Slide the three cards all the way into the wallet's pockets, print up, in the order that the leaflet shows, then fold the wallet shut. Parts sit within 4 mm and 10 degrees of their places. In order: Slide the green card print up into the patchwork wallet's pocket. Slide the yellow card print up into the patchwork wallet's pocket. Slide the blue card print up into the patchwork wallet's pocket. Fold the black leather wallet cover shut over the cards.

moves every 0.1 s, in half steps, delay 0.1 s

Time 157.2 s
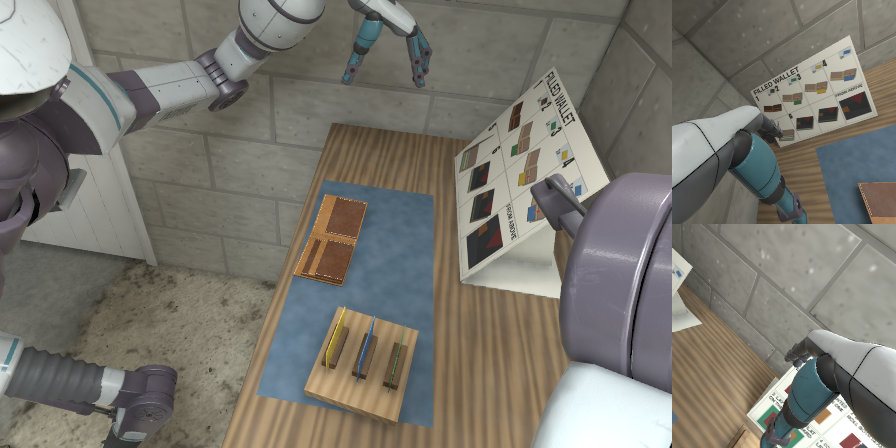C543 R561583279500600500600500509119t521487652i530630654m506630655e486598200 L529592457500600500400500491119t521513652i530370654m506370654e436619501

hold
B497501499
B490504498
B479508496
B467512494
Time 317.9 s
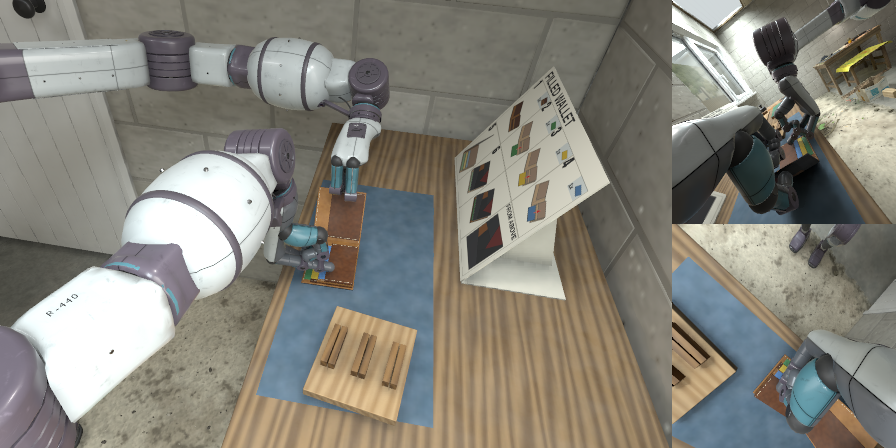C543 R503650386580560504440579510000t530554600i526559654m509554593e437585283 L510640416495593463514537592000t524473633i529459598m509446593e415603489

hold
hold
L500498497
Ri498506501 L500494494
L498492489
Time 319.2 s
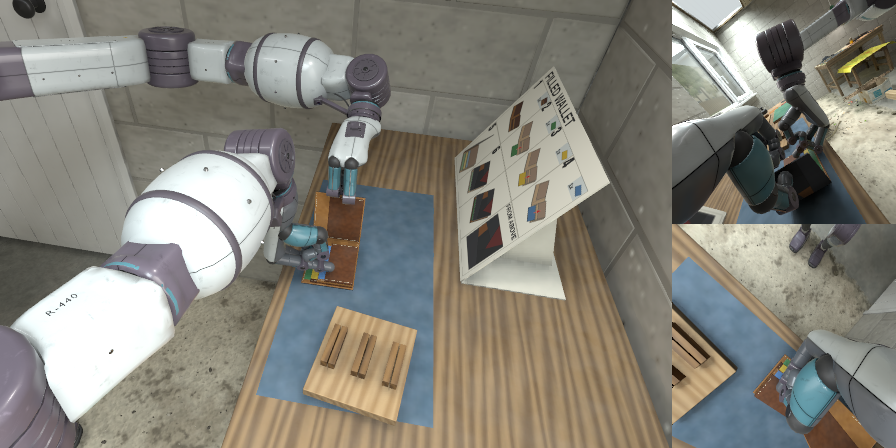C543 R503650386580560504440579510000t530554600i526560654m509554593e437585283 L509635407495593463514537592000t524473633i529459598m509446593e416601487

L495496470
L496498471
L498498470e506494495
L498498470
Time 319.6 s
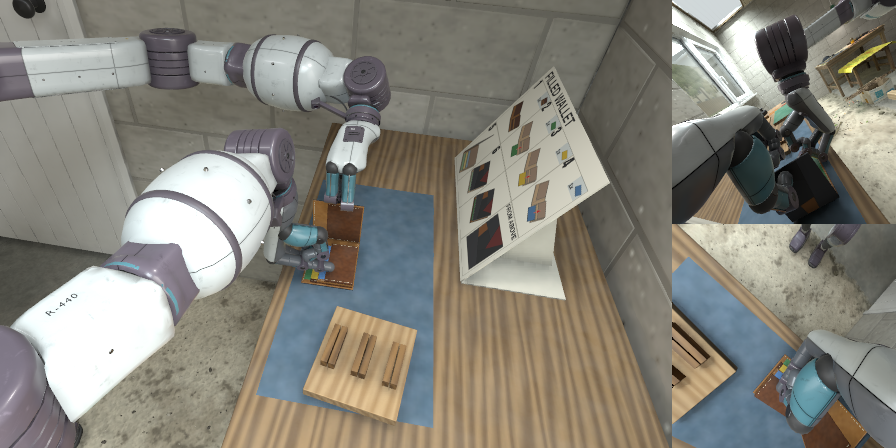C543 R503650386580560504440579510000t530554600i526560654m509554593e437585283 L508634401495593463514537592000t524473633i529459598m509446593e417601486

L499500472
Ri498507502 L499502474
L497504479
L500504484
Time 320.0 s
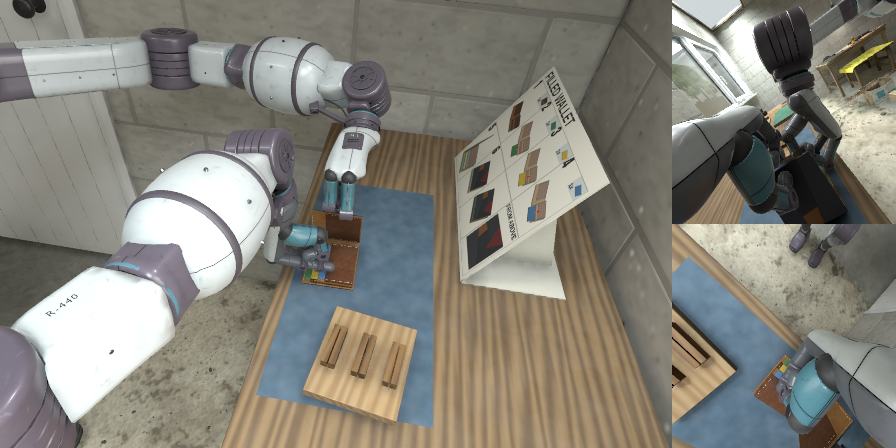C543 R503650386580560504440579510000t530554600i526560654m509554593e437585283 L507634395495593463514537592000t524473633i529459598m509446593e418601485

L501504489
hold
hold
hold
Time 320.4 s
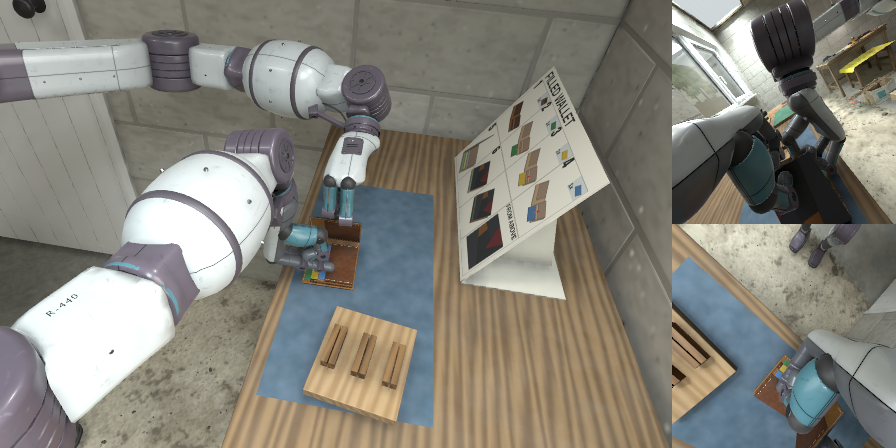C543 R503650386580560504440579510000t530554600i526560654m509554593e437585283 L507634393495593463514537592000t524473633i529459598m509446593e418601484

R500496500
R496486501
R480480499
R463478498i499501500
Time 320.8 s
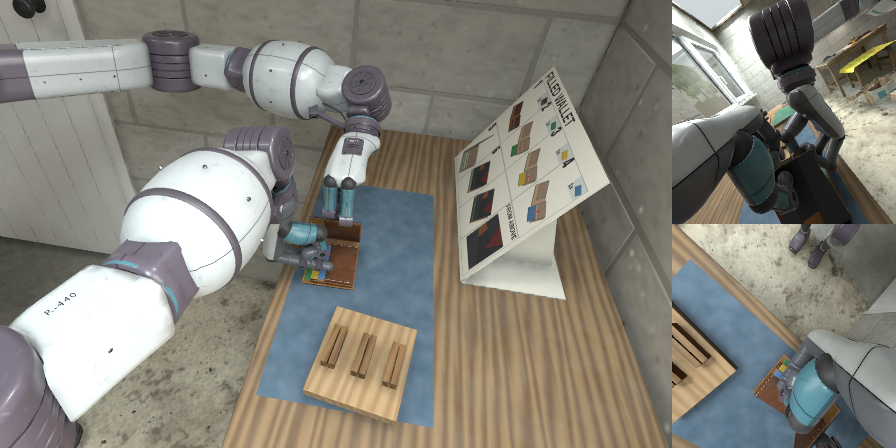C543 R502648387580560504440579510000t530554600i525566655m509554593e437584283 L507634393495593463514537592000t524473633i529459598m509446593e418601484

R447478494i501495499e494478481
R435480490i501494498
R431480486
R433480481
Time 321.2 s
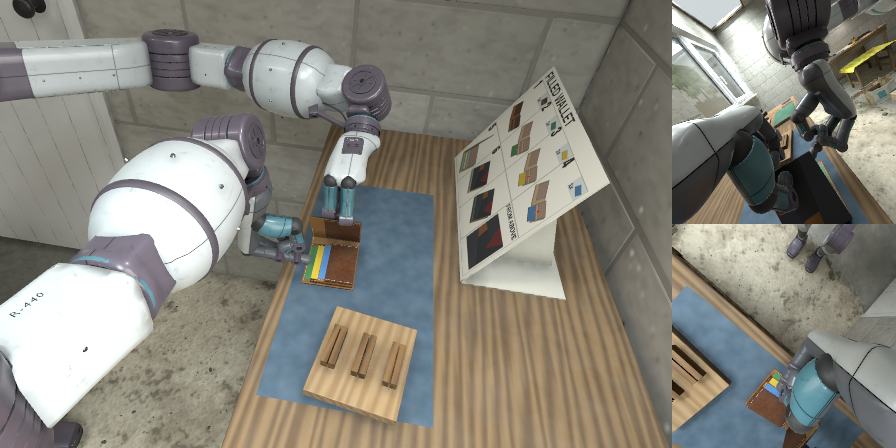C543 R489644385580560505440579510000t530554600i526559654m509554593e435580277 L507634393495593463514537592000t524473633i529459598m509446593e418601484

R438474478i500501500
R439472473
R442470471e487476464
R447468467
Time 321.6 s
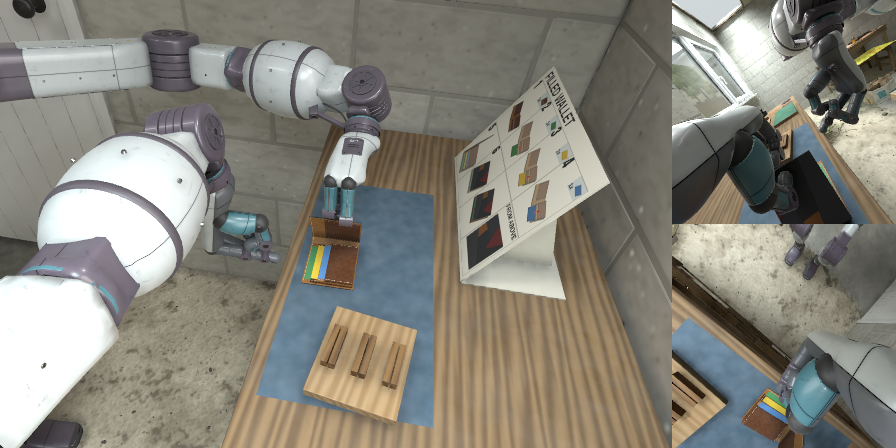C543 R476638380580560505440579510000t529554600i526559653m509554593e433577270 L507634393495593463514537592000t524473633i529459598m509446593e418601484

R455468467498500501500
R464472468
R476478476
R485486483
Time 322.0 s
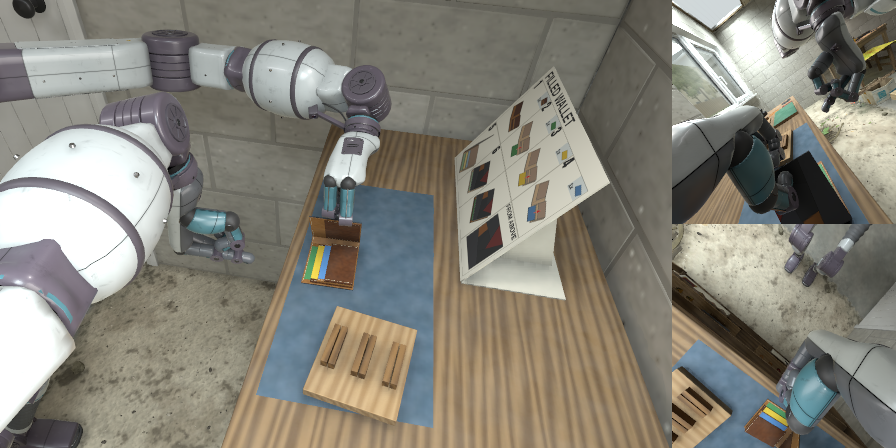C543 R468632373580560505440579510000t529554600i526559653m509554593e430573263 L507634393495593463514537592000t524473633i529459598m509446593e418601484

R493494492
R497498497
hold
hold
L499500496
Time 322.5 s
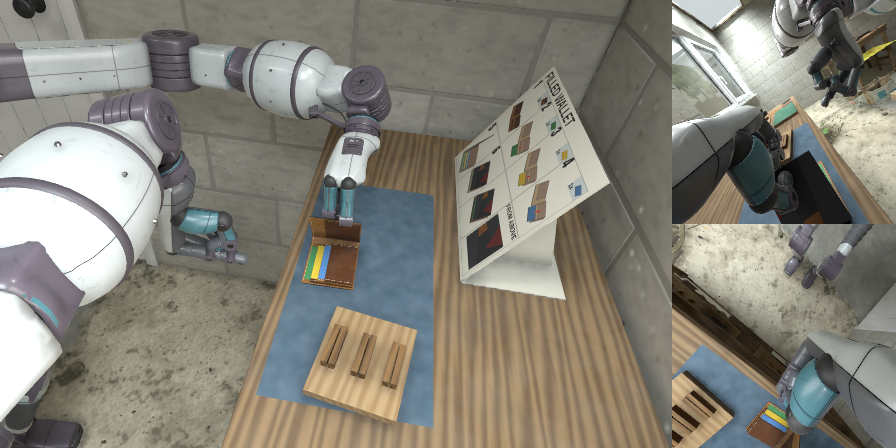C543 R467632372580560504439579510000t529554600i526559653m509554593e429573262 L507634393495593463514537592000t524473633i529459598m509446593e418601484

L498502491503500500500
L497504484
L497506479504500499500
L497508476504500499500
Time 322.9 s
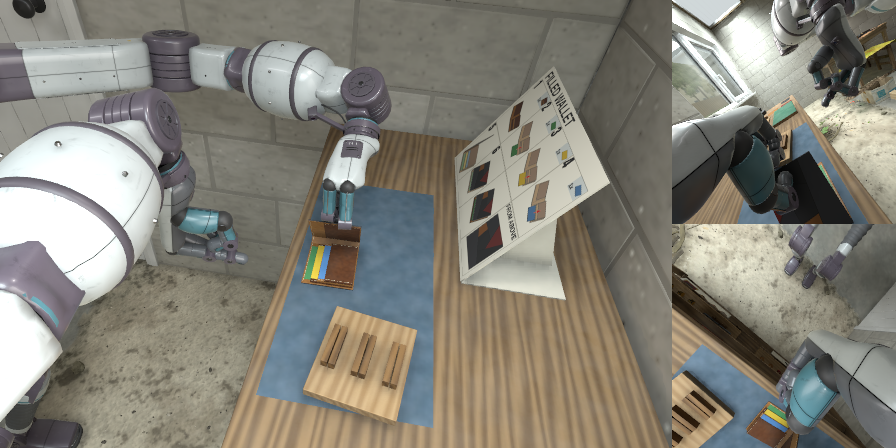C543 R467632372580560504439579510000t529554600i526559653m509554593e429573262 L507635390495593465514536592000t524473633i529459598m509446593e419601483

L496508474504500499500
L495508476504500499500e506492495
L494510478504500499500
L497510481504500499500
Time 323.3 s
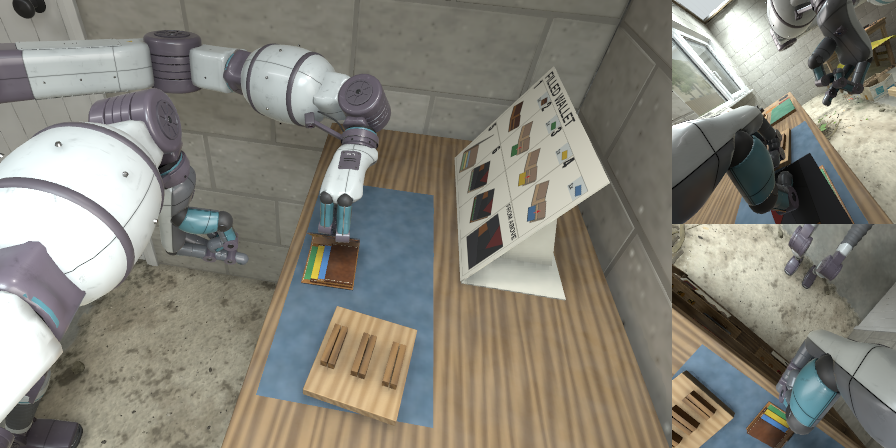C543 R467632372579561504439579510000t529554600i526559653m509554593e430573262 L506637385496595468515532593000t524473633i529459598m509446593e420600482

L498514480
L500512484503500500500
L498510489
hold
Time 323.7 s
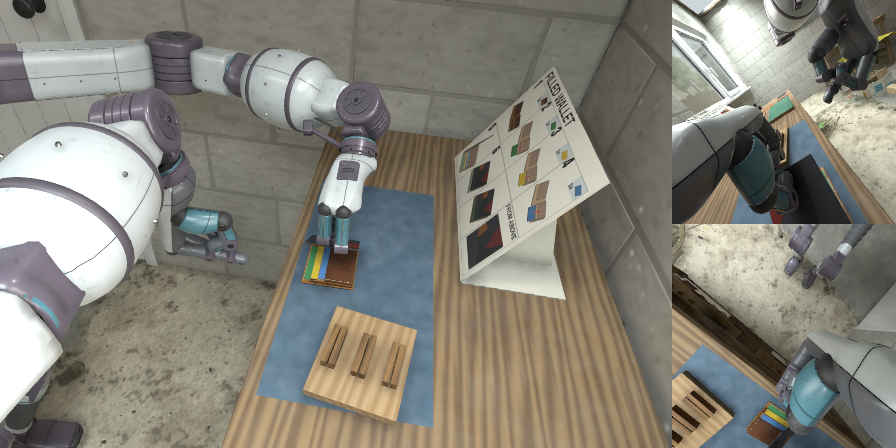C543 R467632372580560504439579510000t529554600i526559653m509554593e429573262 L505639382496595470515530594000t524473633i529459598m509446593e421600480

L499502498
hold
hold
L500502497503500500500
L499504496
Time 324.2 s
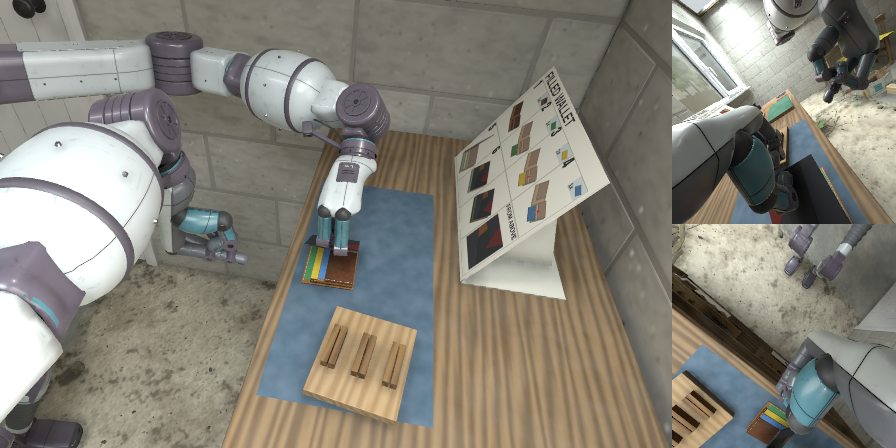C543 R467632372580560504439579510000t529554600i526559653m509554593e429573262 L505640382496595471515530594000t524473633i529459598m509446593e421600480

L498508491
L496512490502500499500
L497516487504500499500
L499518487
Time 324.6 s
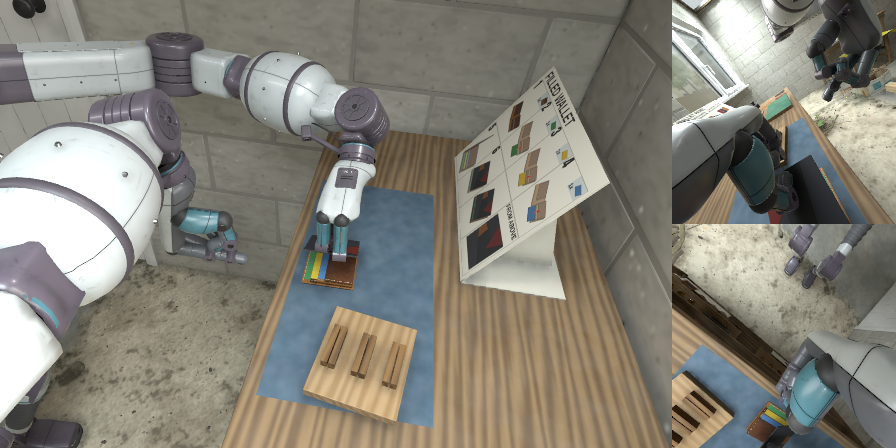C543 R467632372580560504439579510000t529554600i526559653m509554593e430573262 L505642380496596472515528595000t524473633i529459598m509446593e422601479

L499520487504498499500
L501520489504498499500
L498518489504500499500e505496493
L498518489504500499500
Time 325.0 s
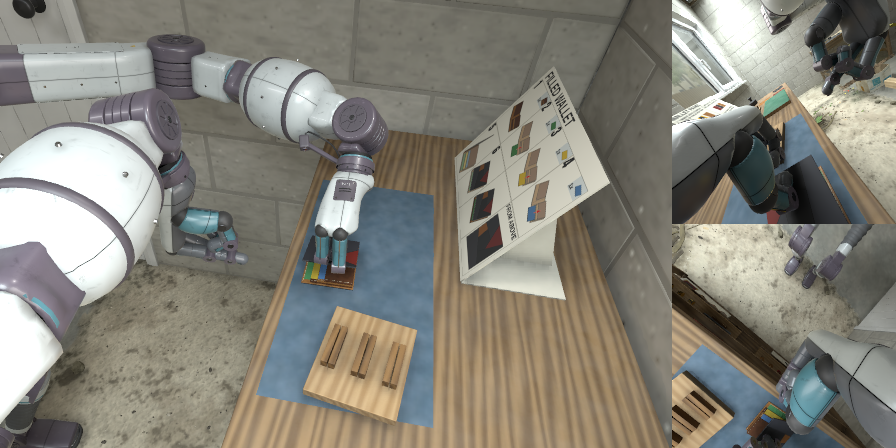C543 R467632372580560504439579510000t529554600i526559653m509554593e429573262 L505646378497597475515525596000t524473633i529459598m509446593e423601478

L499520490504500499500
L499522490504500499500
L501520492503500500500
L500514494503500500500
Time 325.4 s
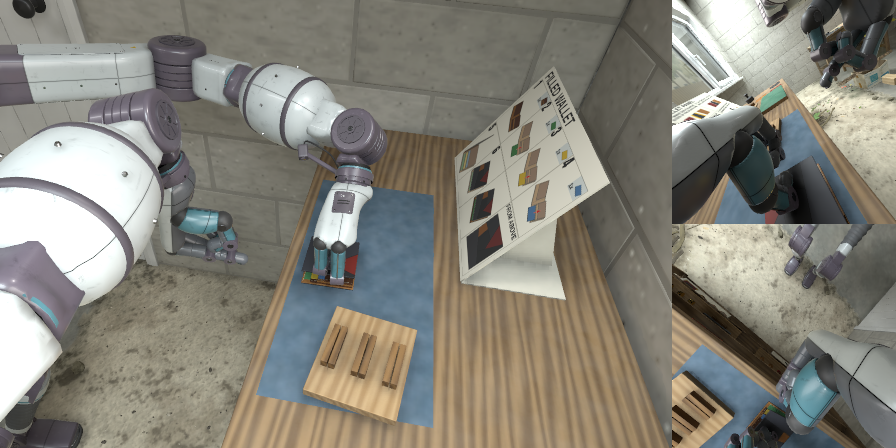C543 R467632372579561504439579510000t529554600i526559653m509554593e429573262 L504650376497598478515522596000t524473633i529459598m509446593e423602476

L500510497503500500500
L500506497
L500506497502500499500
L500506500
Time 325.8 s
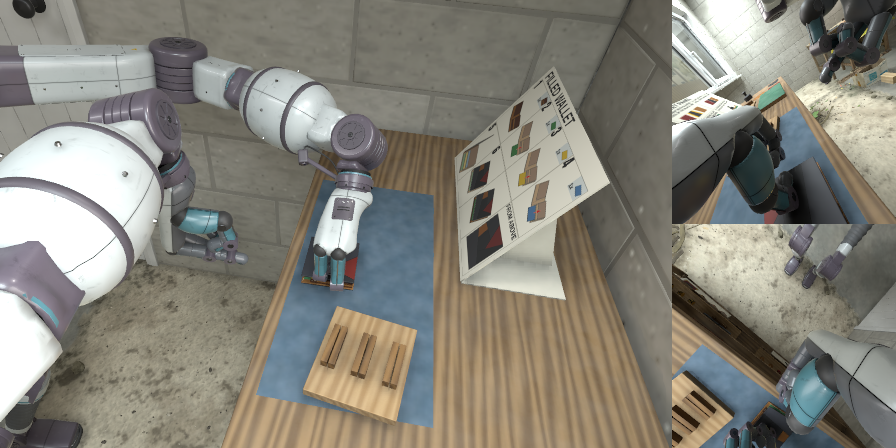C543 R467632372580560504439579510000t529554600i526559653m509554593e429573262 L504652375497598479515521597000t524473633i529459598m509446593e424602476

hold
L498502501
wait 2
L500502500
hold
L500498500
L500482500
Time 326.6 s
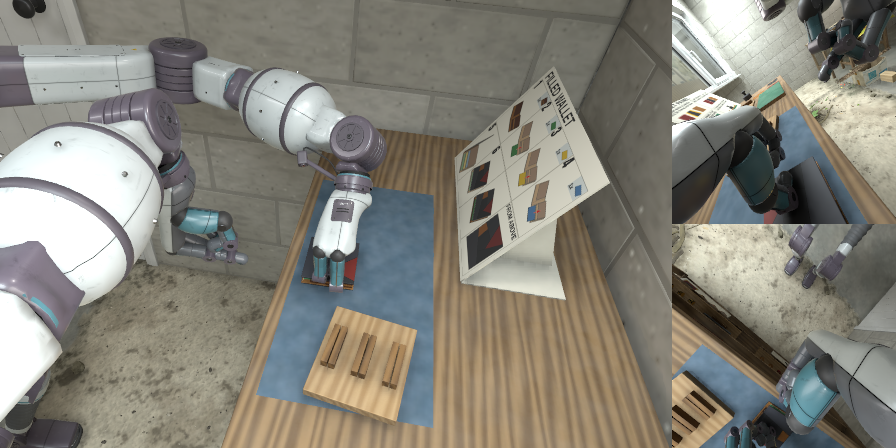C543 R467632372580560504439579510000t529554600i526559653m509554593e429573262 L504652375498598480515520597000t524472633i529459598m509446593e424603476

L503462500e503476503
L503448503
L499448508
L499452514
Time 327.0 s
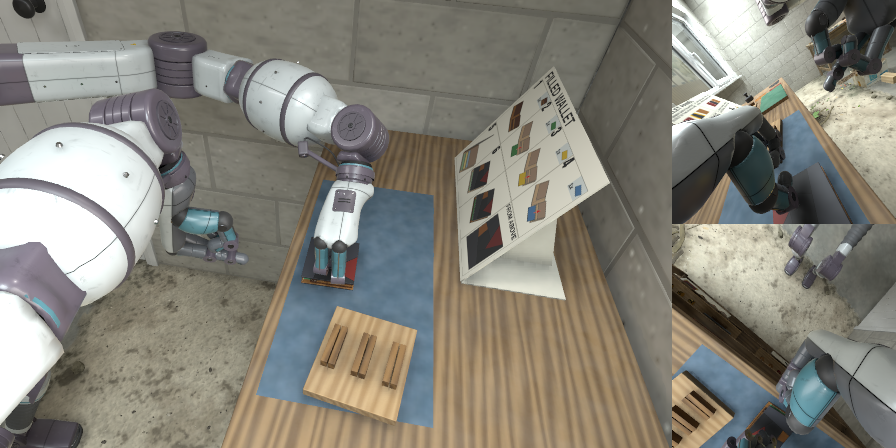C543 R467632372579561504439579510000t529554600i526559653m509554593e430573262 L505645376498598480515520597000t524472633i529459598m509446593e424598477

L499458517
L498474513
L500490506
hold
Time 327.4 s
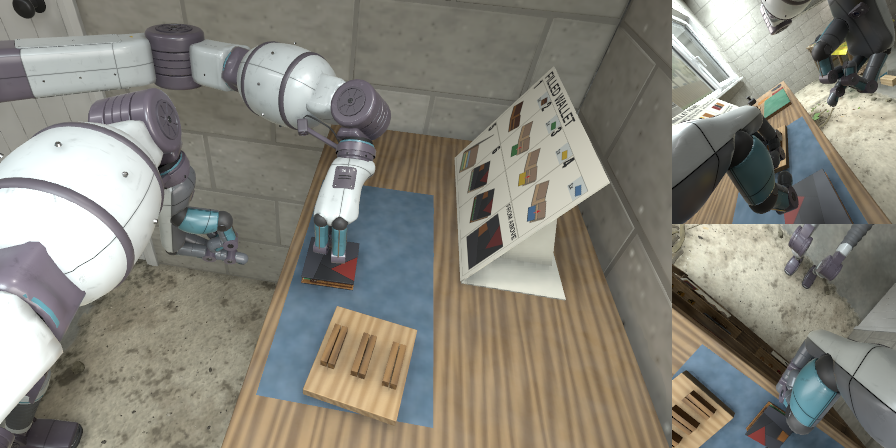C543 R467632372580560504439579510000t529554600i526559653m509554593e430573262 L504638379498598480515521597000t524472633i529459598m509446593e423596478

hold
L495478518t500489501i502490518e492482512
L489454536t500491500i499467534
L488438547t500497500i498465530
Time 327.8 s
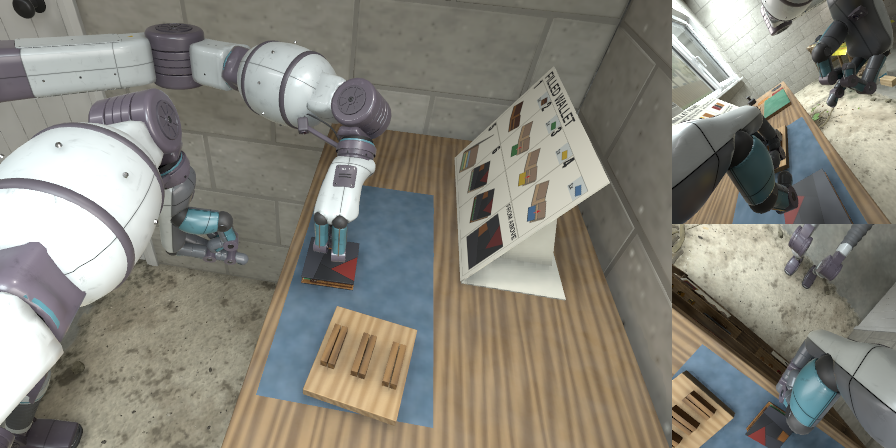C543 R468632372579561504439579510000t529554600i526559653m509554593e429573262 L504635381498598480515520597000t524467634i530454610m509446593e421593481

L489446545t500506499i496472515
L491444545t500510501i496478505e484474524
L492448539t499511502i496482504
L493466525t498511508i496485509
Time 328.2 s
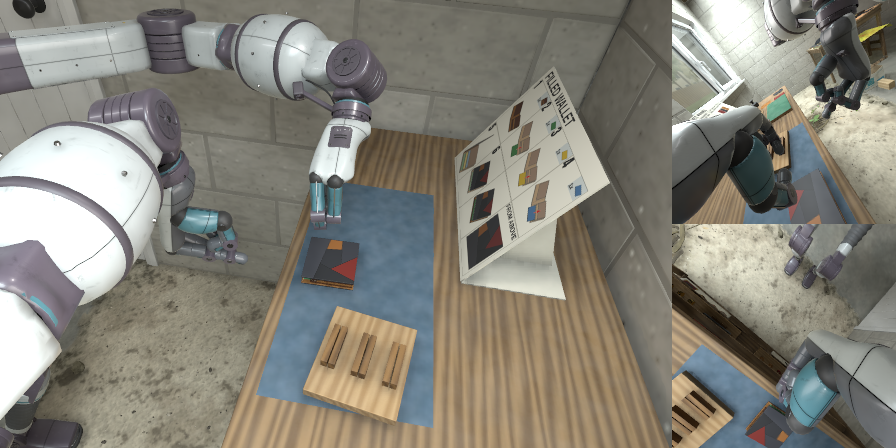C543 R468632372579561504439579510000t529554600i526559653m509554593e429573262 L502623390498598480515521597022t524472634i526414635m509446593e418588486

Lt496511513i496489513
L500500500t498509514i497490516
Lt500508511i499492511
Lt503511506i500491505
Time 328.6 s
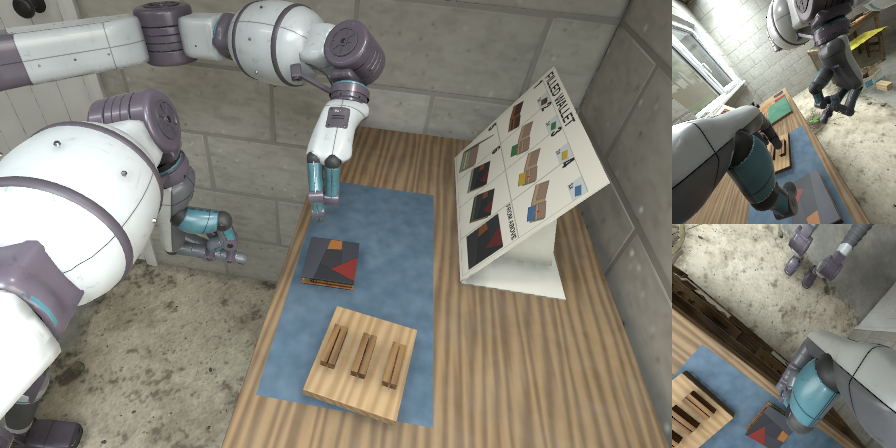C543 R467632372580560504439579510000t529554600i526559653m509554593e429573262 L501620392498598480515521597045t521486649i521396653m509446593e418588487

Lt503511503i501491501
Lt502510501i500489500
Rt500502505i499509503m500500503 Lt501511500i500489500
Rt498495529i498529505m499504521 Lt497511499i500490499
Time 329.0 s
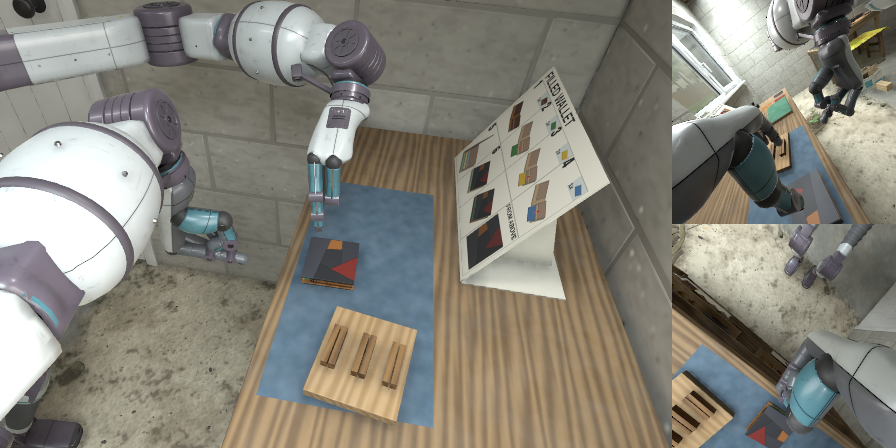C543 R467632372580560504439579510000t529554600i526559653m509554593e429573262 L501620392498598480515521597064t524499654i521383655m509446593e418588487

Rt495469550i499550504m497527548 Lt497512498i500491498
Rt493440544i503559498m497553553 Lt498509498i500493498
Rt495441521i505542496m499563536
Rt498465502i505522495m500547512
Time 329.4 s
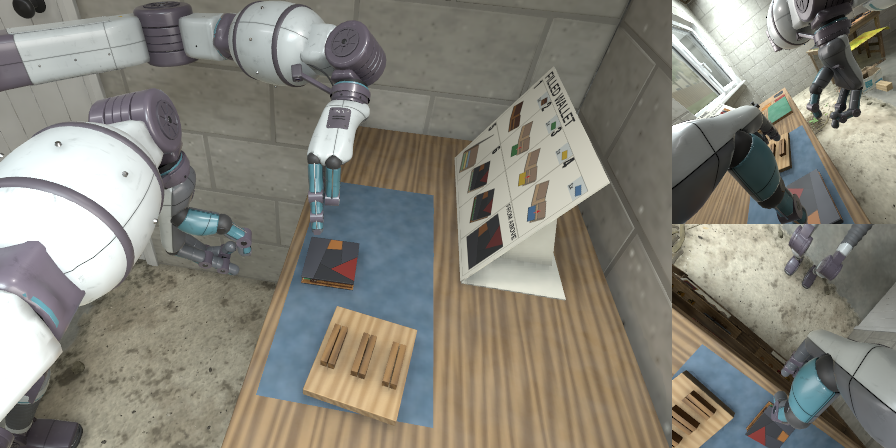C543 R467632372580560504439579510074t523510655i526617657m505593650e429573262 L501620392498598480515521597084t521513652i521372653m509446593e418588487

Rt499486497m500525501
hold
Rm500504499
hold
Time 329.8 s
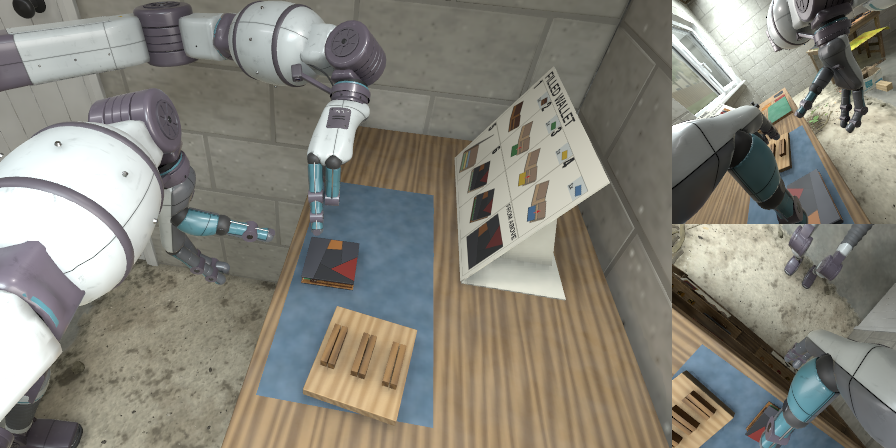C543 R467632372580560504439579510119t522487652i530630653m506629655e429573262 L501620392498598480515521597085t521514651i521371653m509446593e418588487

hold
hold
hold
hold
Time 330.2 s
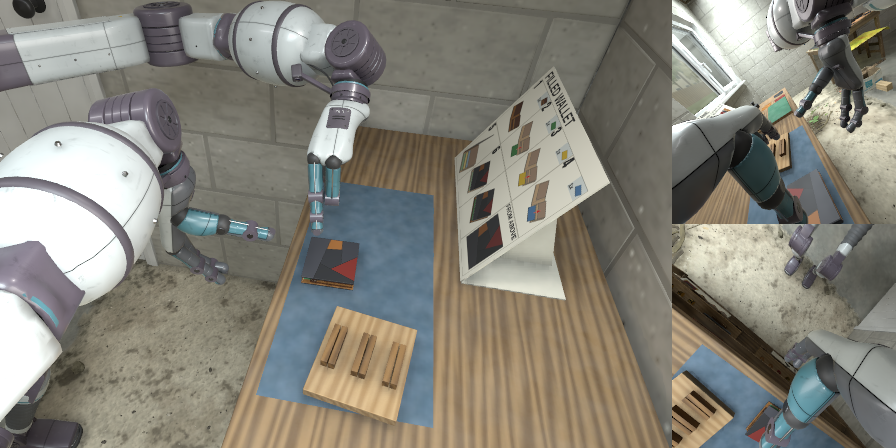C543 R467632372580560504439579510119t521487652i530630653m506630654e429573262 L501620392498598480515521597085t521514651i521371653m509446593e418588487

hold
hold
hold
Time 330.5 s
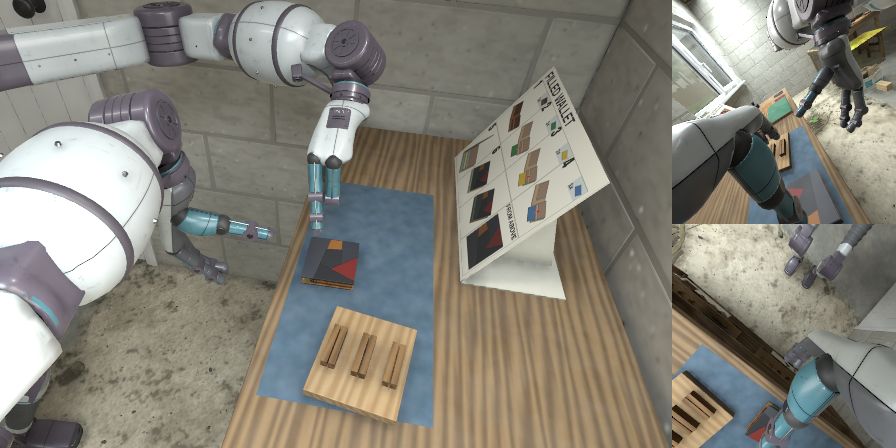C543 R467632372580560504439579510119t521487652i530630653m506630654e429573262 L501620392498598480515521597085t521514651i521371653m509446593e418588487

hold
hold
hold
hold
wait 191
done
